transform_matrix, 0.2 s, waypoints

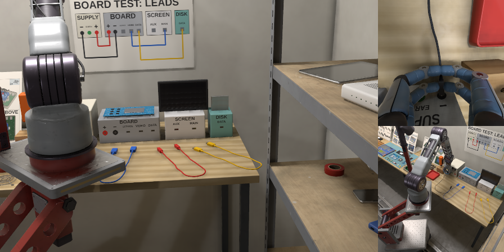R 495 510 839, -8 7 -99, -74 67 10, 0, tips 18 -5 128, 18 5 128, -18 12 130, -18 -11 130. Base. Camera -304 -957 1437, 68 66 -33, 69 -72 -3
matrix: -0.672 -0.736 -0.081 0.495 -0.741 0.669 0.065 0.510 0.006 0.104 -0.995 0.839; gripper: 0.000; thumb: 0.018 -0.005 0.128; index: 0.018 0.005 0.128; middle: -0.018 0.012 0.130; ring: -0.018 -0.011 0.130
base: 0.000 0.000 0.000

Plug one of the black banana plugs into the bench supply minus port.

matrix: -0.679 -0.731 -0.076 0.501 -0.734 0.675 0.073 0.517 -0.002 0.106 -0.994 0.839; thumb: 0.018 0.007 0.119; index: 0.018 -0.014 0.113; middle: -0.018 -0.013 0.113; ring: -0.018 0.014 0.112
